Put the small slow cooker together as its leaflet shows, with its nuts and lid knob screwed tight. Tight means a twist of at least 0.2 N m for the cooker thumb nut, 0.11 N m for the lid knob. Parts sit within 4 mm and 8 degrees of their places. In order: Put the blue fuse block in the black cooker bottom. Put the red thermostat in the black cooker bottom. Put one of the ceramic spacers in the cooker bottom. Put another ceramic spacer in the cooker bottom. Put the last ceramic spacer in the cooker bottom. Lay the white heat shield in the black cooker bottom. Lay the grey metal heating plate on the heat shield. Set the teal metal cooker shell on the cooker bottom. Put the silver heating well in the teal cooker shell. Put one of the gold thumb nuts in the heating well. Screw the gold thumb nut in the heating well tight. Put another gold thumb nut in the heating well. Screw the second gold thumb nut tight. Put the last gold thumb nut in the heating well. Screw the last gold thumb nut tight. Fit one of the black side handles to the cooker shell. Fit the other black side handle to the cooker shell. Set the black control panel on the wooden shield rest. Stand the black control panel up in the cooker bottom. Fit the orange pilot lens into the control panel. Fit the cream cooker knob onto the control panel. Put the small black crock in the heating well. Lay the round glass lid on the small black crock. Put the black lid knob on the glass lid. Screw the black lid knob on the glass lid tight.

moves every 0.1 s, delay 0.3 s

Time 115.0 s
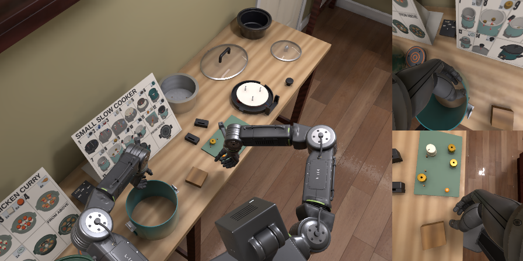C553 R513829454437577493574562527019t512523604i518555605m504555606r489555602l477557592e590760423 L444812428552581528579442519019t513477604i518445606m503445606r490444602l477442592e419746349

B470569461
B470569461
B471568462
B472566463
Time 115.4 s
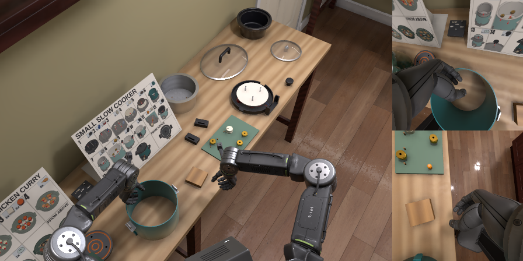C553 R509829431437577501576562518019t512523604i518555605m504555606r489555602l477557592e582760391 L437812413555581522581442510019t513477604i518445606m503445606r490444602l477442592e404746337

B472564464
B473561466
B474558468
B476554469
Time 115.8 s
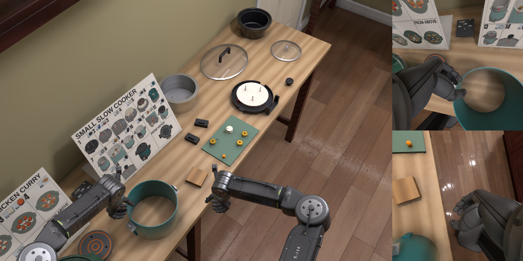C553 R502829409437577508578562510019t512523604i518555605m504555606r489555602l477557592e571760362 L429812399557581516582442501019t513477604i518445606m503445606r490444602l477442592e387746328

B478550471
B480546474
B482541477
B484536480
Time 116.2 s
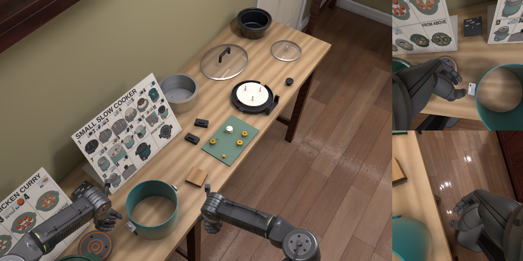C553 R495829392438577514578562503019t512523604i518555605m504555606r489555602l477557592e559760338 L421812388558581511581442494019t513477604i518445606m503445606r490444602l477442592e373746321

B486530483
B488525486
B491519489
B494514492
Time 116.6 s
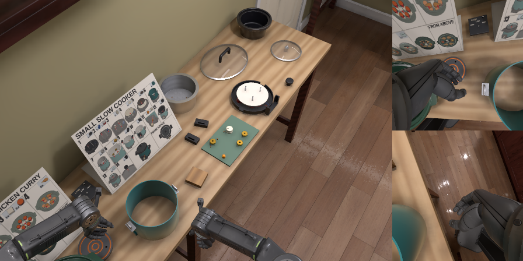C553 R489829381439578517578562498019t512523604i518555605m504555606r489555602l477557592e550760323 L415812382559580507581442489019t513477604i518445606m503445606r490444602l477442592e363746317

B496508495
hold
hold
hold
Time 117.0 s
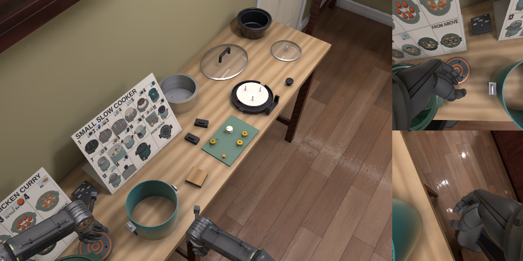C553 R487829376440578519578562496019t512523604i518555605m504555606r489555602l477557592e546760317 L413812379559581506580442487019t513477604i518445606m503445606r490444602l477442592e359746316

hold
hold
hold
R487500499t500495500i500506500m500505499r500506500l500506500 L496494498t500505501i500495500m500495500r500496500l500496499
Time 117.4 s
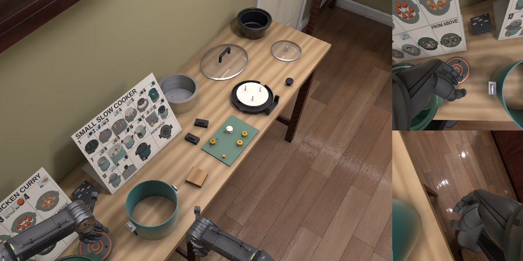C553 R487829376439577519578562496019t512523604i518555605m504555606r489555602l477557592e546760317 L413812379559581506581442487019t513477604i518445606m503445606r490444602l477442592e359746316

R474501500499499500500t500491500i500510500m500509499r500509500l500510500 L492491498499499500500t500509501i500490500m500490500r500491500l500491499
R456502501m500508500r500509500 L483495502t500509500
R443502502498498499500 L476504507498498499500l500495500
R435502502e450500530 L473516511498497499500
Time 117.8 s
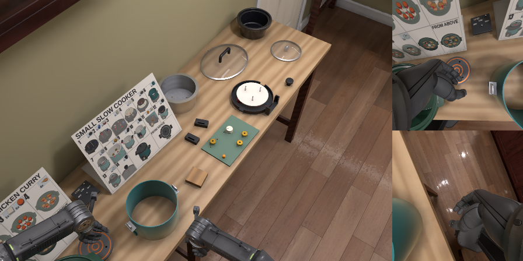C553 R484829376439577518578562496028t512519604i518560605m504560605r489560602l477562592e544760319 L412811379559581506581442487027t513480605i518441606m503440606r490440602l477438592e358746315

R431502502498498499500e446500528 L473525514497497499500
R430501501e444501525 L474531513
R431501501499498500500e439498522 L474533511498498499500
R431500500499499500500e436496518 L473533507498498499500
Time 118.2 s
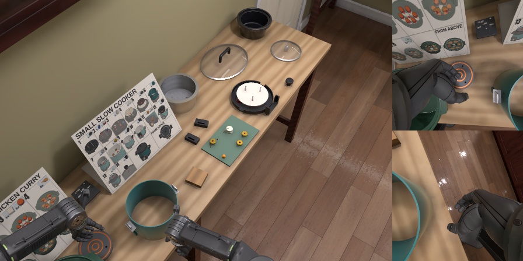C553 R466830377440579516579561496037t512515604i518565605m504564605r489565602l477567592e530760327 L405814382559580505580441490038t513486604i518435606m503435606r490435602l477433592e356749315

R431499501499498500500e434498514 L471532502498497500500
R430499501499499500500e434504510 L469530496
R431500501499498500500e433510507 L469528490499498500500
R433504501499498500500 L473525485
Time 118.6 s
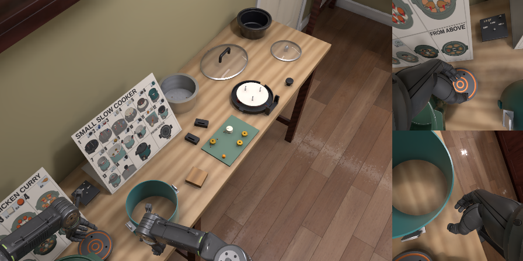C553 R444831378440579513580561496037t512514604i518565605m504564605r489565602l477567592e510759333 L397824385560580504580440494038t513486604i518435606m503435606r490435602l477433592e354756316

R438508501499498500500 L477521483499498500500
R453515500e452530498 L485518486
R470518500e469532498 L492515491
R486515500 L498510495500500500500
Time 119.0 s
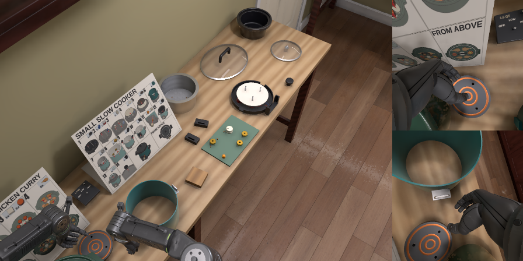C553 R422832379441580510580560497037t512514604i518565605m504564605r489565602l477567592e490763335 L387833382560580505580440496038t513486604i518435606m503435606r490435602l477433592e348759314

R496509500
hold
R501501498500500500500
hold
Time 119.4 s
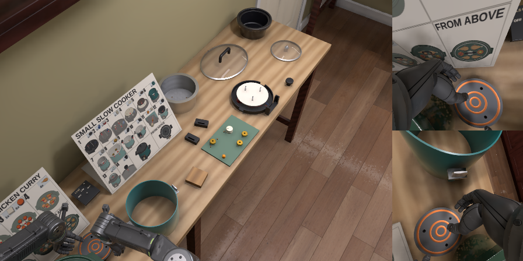C553 R414837379441580510580560497037t512514604i518565605m504564605r489565602l477567592e482770334 L385837380560580505580440497038t513486604i518435606m503435606r490435602l477433592e346761312

hold
hold
hold
R502499499 L502499499
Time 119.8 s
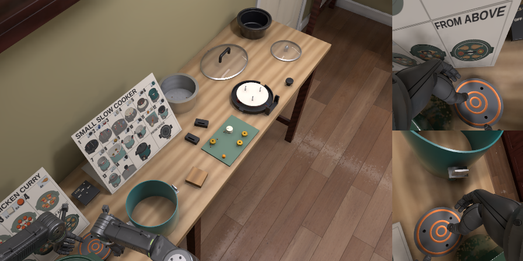C553 R414837379441580509580560497037t512514604i518565605m504564605r489565602l477567592e482771334 L385837380560580505580440497038t513486604i518435606m503435606r490435602l477433592e346761312

R503499499 L503499499
hold
R503499499
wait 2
R502505500 L502505500
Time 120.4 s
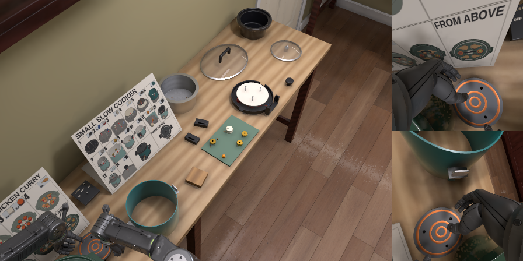C553 R414837379441580510580560497037t512514604i518565605m504564605r489565602l477567592e482771334 L385837380560580505580440497038t513486604i518435606m503435606r490435602l477433592e346761312

R502512501e499517500 L503511501e506506506
R501517500e498523499 L503516501e507507506
R500518500500501501500e497522499 L503518500
R498516499e495518498 L505515499
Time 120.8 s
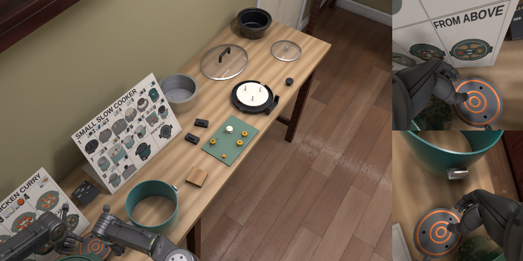C553 R415838379441580510580560497037t512514604i518565605m504564605r489565602l477567592e482772334 L385838380560580505580440497038t513486604i518435606m503435606r490435602l477433592e347762313

R495511498e492517498 L507511497
R493507498e490513497 L508507497
R493504498 L509504497
R495502499 L507502498
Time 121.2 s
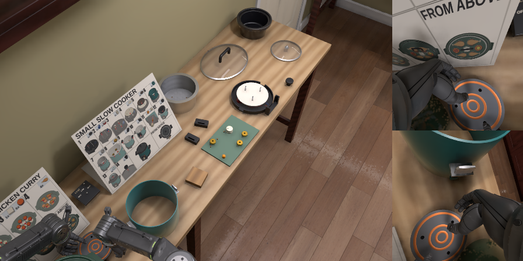C553 R414843379440580510580560496037t512514604i518565605m504564605r489565602l477567592e482778334 L386843381560580504580440497038t513486604i518435606m503435606r490435602l477433592e348764315

hold
hold
hold
hold
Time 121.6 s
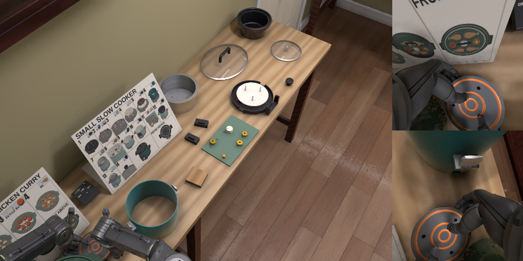C553 R412845379440580510580560496037t512514604i518565605m504564605r489565602l477567592e479780333 L389845380560580505580440497038t513486604i518435606m503435606r490435602l477433592e349764315

Rt500505500i500496500m500495500r500495500l500496500 Lt500494500i500507500m500506500r500505500l500506500
hold
Rt500505500i500496500m500495500r500495500 Li500507500m500506500l500505500
Rt500504500i500496500m500495500r500494500l500496500 Lt500496500i500507500m500506500r500504500l500505500
Rt500503500i500496500m500495500r500495500l500496500 Lt500496500i500507500m500506500r500504500l500505500
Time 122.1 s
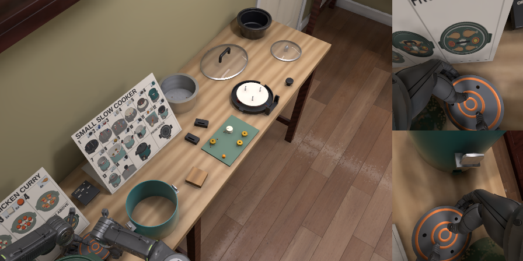C553 R411845379440579510580560496031t512518604i518562605m504561605r489562602l477564592e479780333 L389845380560580505580440497030t513482604i518440606m503439606r490439602l477438592e349764315

Rt500503500i500496500m500495500r500494500l500496500 Lt500499500i500502499m500506499r500504500l500505500
Rt500499500i500496500m500495500r500494500l500495500 Lt500501500m500506500r500504500l500505500
Ri500501500m500495500r500499500l500495500 Lm500506500r500504500l500505500
Rm500495500l500495500 Lt500499500m500501500r500505500l500505500
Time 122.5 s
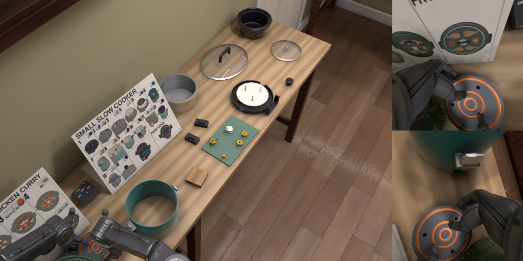C553 R411845379440579510580560496023t512521604i518558605m504555605r489556602l477560592e479780333 L389845380560580505580440497022t513480605i518444606m503446605r490443602l476444592e349764315

R501499498t501501500i500499500m500499500r501498499l500494500 Lt500492499i500505499r500506500
Rt501507499i500496500m500499499 Lt501486497i500507499m500500499r500501500
Rt501513497i500493499m500498498 Lt501483495i500509498m500503498r500501499l501501500
Rt501515496i500492498m500496498r500497499 Lr500502499
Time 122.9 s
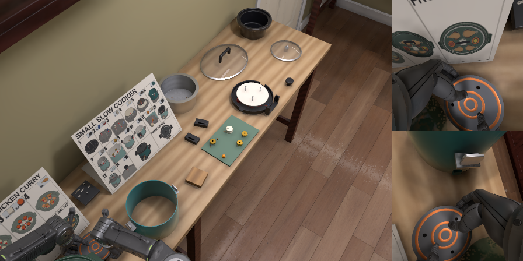C553 R411845379440579510580560496023t512520604i518558605m504551606r489555603l477553592e479780333 L389845380560580505580440497021t513480605i518444605m503449606r490447602l476449592e349764315

Li499510497m501505498l501502500
Rt501514496i500492498m500495498l501497499 Lt501485496r500502499
Lr500503499
R501498499 L502497499l501503499
R501491499l501498500 L502491499
R500482500 L501482500
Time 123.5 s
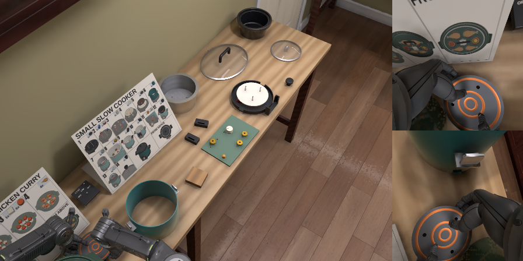C553 R411845379440579510579561496018t513522604i518556605m504551605r489554602l477551592e480780334 L389845380561579505579439497018t513478604i517445605m504449605r490447602l476449592e349764315

R498472503 L499473504
R495466507 L497466508
R493462511e478481496 L495462512
R492459514e473475493 L494459514e505491502
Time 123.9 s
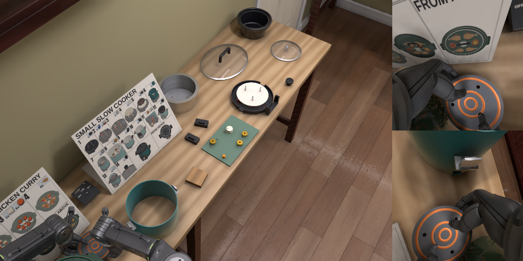C553 R411841380439579510579561496018t513523604i518556605m504551605r489554602l477551592e480778334 L389841381561579505579439497017t513478604i517445605m504449605r489447602l476450592e348763314

R494458514e472470492 L496458514e510485504
R498456512e477467491 L500456513
R505456507t500513497i499491498m500495498l501497499e488467494 L507456507
R513457501e503466497 L515457501
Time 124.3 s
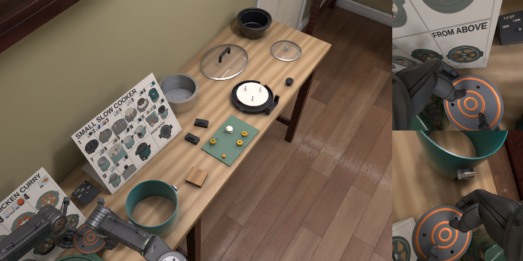C553 R409830384439579509579561496018t513523604i518556605m504551605r489554602l477551592e474771333 L386829385561579504579439497017t513477604i517445605m504449605r489447602l476450592e349759314

R521463492e522468501 L523464493
R528470485 L531471486
R533478480e540470502 L536479480t499486496l501501500
R537484477e540466498 L539485478
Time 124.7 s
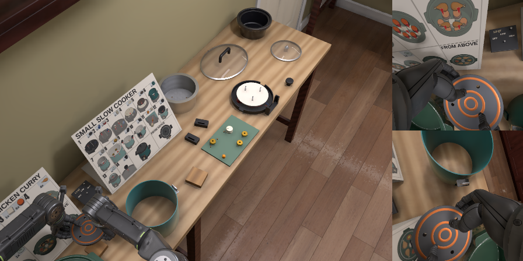C553 R411817386439579510579561496018t513523604i517556606m503551606r489554602l476551592e476759332 L389817386561579505579439497017t513477604i517445605m504449605r489447602l476450592e351753314

R539489477e537465494 L541491477
R541493478e536468492 L543494479
R542495484 L544496483e522490509
R543496490t499512497i500490497m500494497l502498499 L545497490e530487511
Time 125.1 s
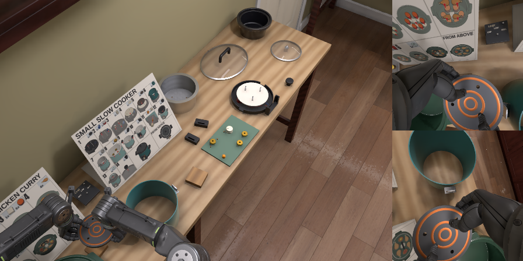C553 R422811380439579510579561497018t513524604i517557606m503551606r489554602l476551592e490749332 L400811381561579505579439497017t513477604i517445605m504449605r489447602l476449592e353748313

R539497500 L541498500e534490513
R532498509 L535499509e535496515
R523498514l502499500 L525500513
R514499514 L516500514
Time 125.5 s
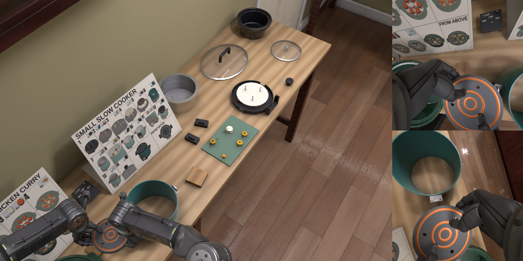C553 R435810376439579510579561497017t513524604i518556605m503551605r489554602l477551592e502742329 L413810377561579505579439497017t513477604i517445605m504449605r489447602l476449592e359744315

R507499509 L509500509
L505500504
Lm499504498r501504498l502503499
hold
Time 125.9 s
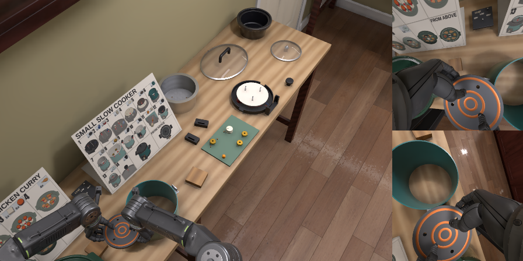C553 R441810381439579510579561496017t513524604i518556605m503551605r489554602l477552592e505743330 L419810382561579504579439497017t513477604i517445605m504449605r489447602l476449592e366745319

hold
Lr500502499l501502499
R499499499
B501498501
B504494502
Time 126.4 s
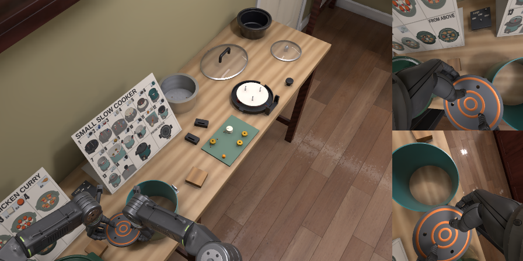C553 R442810381439579510579561496017t513524604i518556605m503551605r489554602l477552592e505743330 L419810382561579505579439497017t513477604i517445605m503449605r490447602l476450592e367745319

Lt499487497l502501500 B507490503
B511486504
B514482505
Rt498512497l500499499 B516478507
B519474508
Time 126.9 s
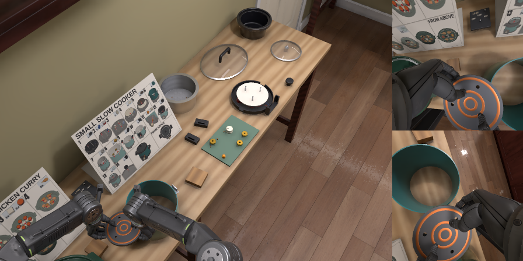C553 R443810383439579510579561497017t513524604i518556605m503551605r489554602l477552592e508744333 L420810384561579505579439497017t513477604i517445605m503449605r490447602l476449592e370745321

B522471510
B525467511
B527463511
B530460512
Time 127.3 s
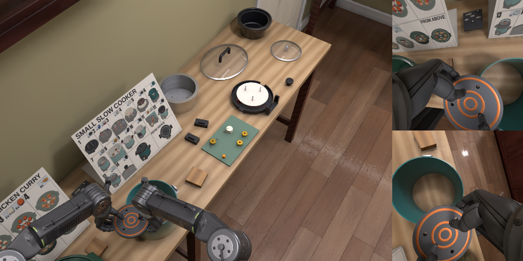C553 R449810391439579508579561498017t512524604i518556605m503551605r489554602l476552591e516744343 L427810392561579506579439499017t513477604i517444605m503449605r490447602l476449592e377745328

B532457514
B534454515
B536452515
B539449516
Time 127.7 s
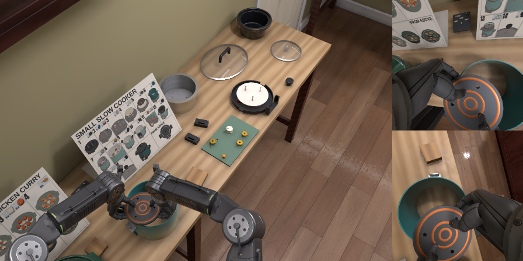C553 R459810404439579506579561501017t512524604i518556605m503551605r489554602l476552591e527744359 L436810404561579509579439502017t513477604i517444605m503449605r490447602l476449592e390745339

B541447517
B542445518
B543443518
Rm501494497r500498500l502499500 B544441518
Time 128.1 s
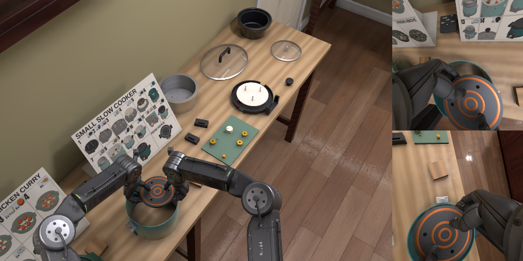C553 R471810422439579503579561505017t512524604i518556605m503551605r489554602l476552591e541744381 L448810420561579511579439505017t513477604i517444605m503449605r490447602l476449592e405745354

B545440519
B546440519
B546439519
Lm501504499r501503499l500502499 B546439519
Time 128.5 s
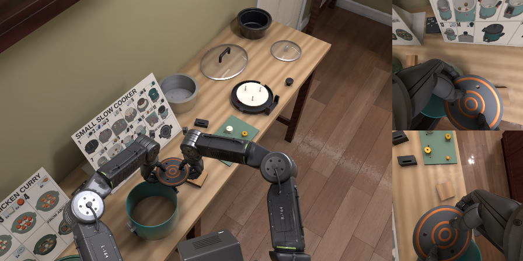C553 R484810443438579500578561509017t512524604i518556605m503551605r489554603l477552591e557744406 L461810441560579515578439510017t513477604i517444605m503449605r490447602l476449592e422745372

Rt497511496r500496499l501499500 B547438520
B547438520
B546439520
B546440519
